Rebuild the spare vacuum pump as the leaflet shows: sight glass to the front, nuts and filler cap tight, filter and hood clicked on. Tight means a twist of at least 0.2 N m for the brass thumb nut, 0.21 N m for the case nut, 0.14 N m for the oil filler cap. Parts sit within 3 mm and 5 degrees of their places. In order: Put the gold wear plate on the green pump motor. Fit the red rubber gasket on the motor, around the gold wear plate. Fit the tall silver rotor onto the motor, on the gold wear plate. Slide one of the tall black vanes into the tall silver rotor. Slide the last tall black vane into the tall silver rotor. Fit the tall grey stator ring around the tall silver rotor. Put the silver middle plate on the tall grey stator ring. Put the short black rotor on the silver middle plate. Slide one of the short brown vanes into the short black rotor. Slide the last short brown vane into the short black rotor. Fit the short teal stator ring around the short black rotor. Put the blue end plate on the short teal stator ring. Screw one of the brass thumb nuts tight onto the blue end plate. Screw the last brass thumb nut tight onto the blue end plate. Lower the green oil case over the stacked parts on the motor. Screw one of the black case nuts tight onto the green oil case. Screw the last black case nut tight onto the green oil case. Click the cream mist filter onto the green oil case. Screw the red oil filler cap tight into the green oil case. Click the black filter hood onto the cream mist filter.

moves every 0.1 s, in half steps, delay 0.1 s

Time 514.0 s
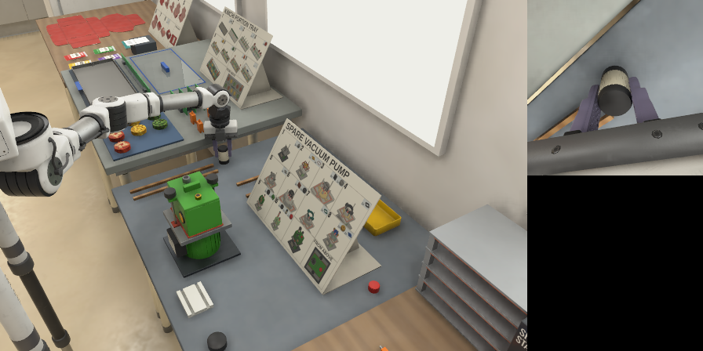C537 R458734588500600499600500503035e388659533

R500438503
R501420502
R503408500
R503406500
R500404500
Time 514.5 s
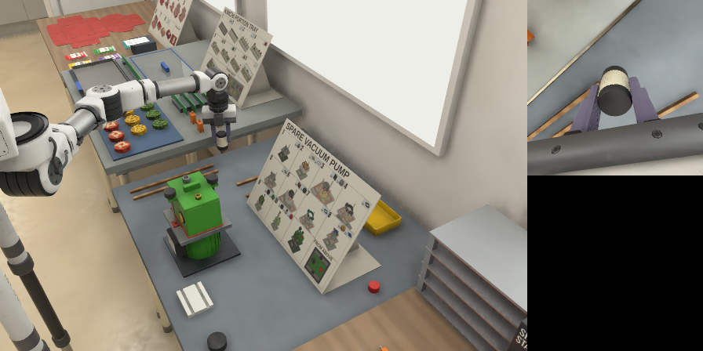C537 R458717588500600500600500503035e385650535

R499406498
R499404496
R500404493
R497404485
R495408472
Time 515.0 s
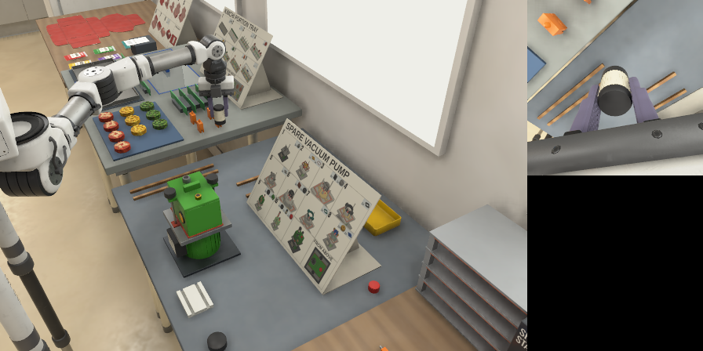C537 R458691588500600500600500503035e384637535

R492416454
R492428437
R492446423e457478499
R489462412
R487476406
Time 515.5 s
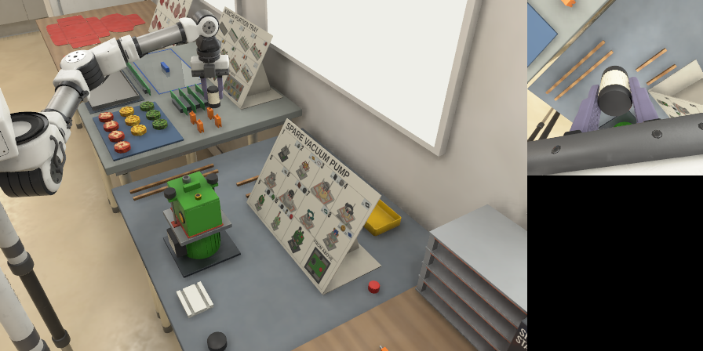C537 R456670574500600500600500503035e376627534

R488486403
R488496403
R488500403
R488504403
R487504402
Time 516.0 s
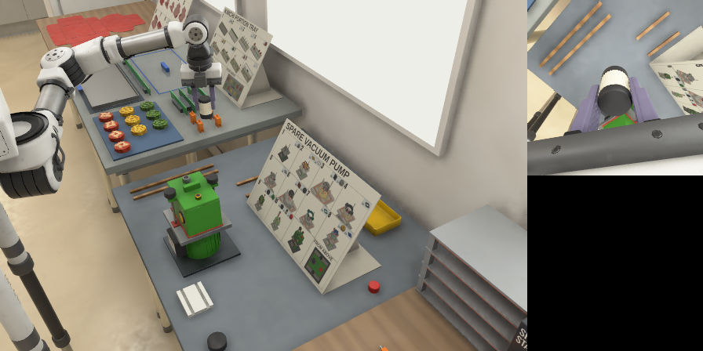C537 R452666548500600500600500503035e365624534

R487502402
R487502402
R488502403
R488502403
R486504404
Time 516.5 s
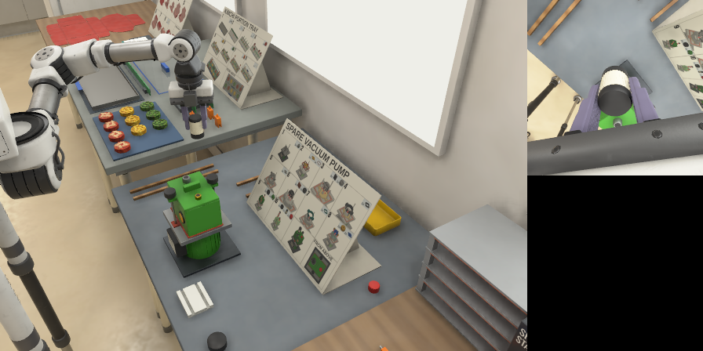C537 R448666522500600500600500503035e360623533

R486504404
R486504412
R488504420
R491512435
R494524450
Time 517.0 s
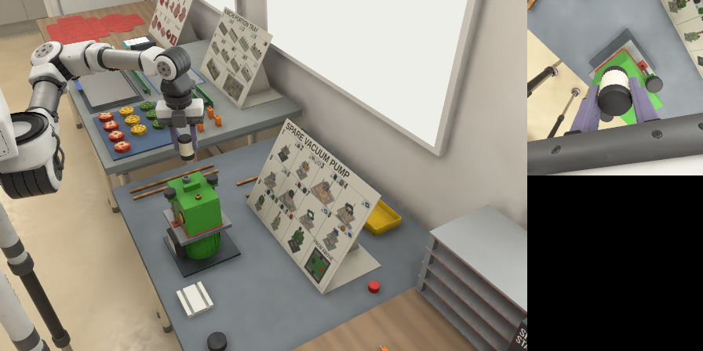C537 R445667498500600500600500503035e362620532

R496530471
R499528488500500500500
R499524496
R499520498
R500512500
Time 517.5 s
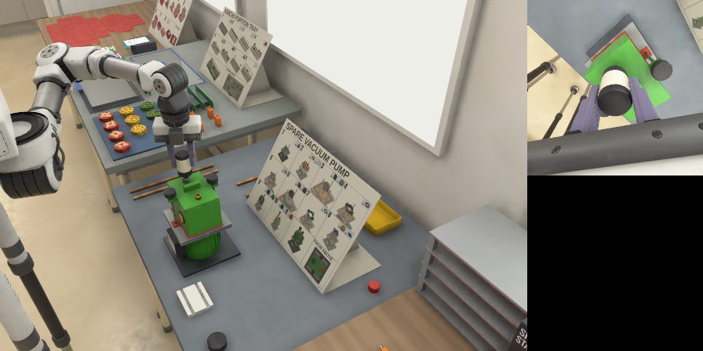C537 R444674490500600500600500503035e364621533

hold
R500500500
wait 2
R501502502
R503504500
R503504500
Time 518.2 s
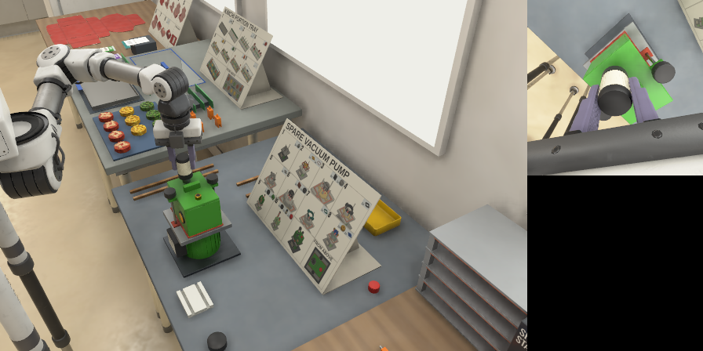C537 R444676490500600500600500503035e364622533

R502504499
R502504499
R502506499
hold
hold
